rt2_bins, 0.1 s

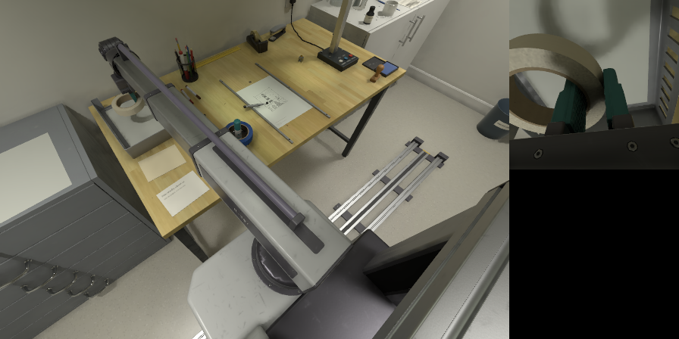R 850 39 105, 0 0 -100, 0 -100 0, 21. Base. Camera 10 127 686, 42 -34 -84, -62 -78 0

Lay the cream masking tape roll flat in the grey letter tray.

0 128 128 120 128 128 128 219 128 128 128
